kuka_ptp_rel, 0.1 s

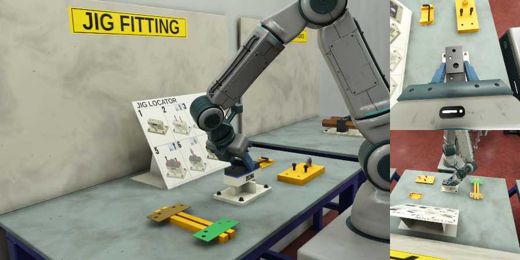R joints -26 18 6 121 -39 71 -36, 417 65 91, 1 -67 -74, -100 -2 0, 44. Torso joints 395. Camera -159 858 376, 68 -71 -18, -73 -69 -4

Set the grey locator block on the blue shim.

PTP_REL {A1 0.02, A2 0.14, A3 -0.01, A4 -0.01, A5 0.00, A6 -0.12, A7 0.03}
GRIP(54.7)
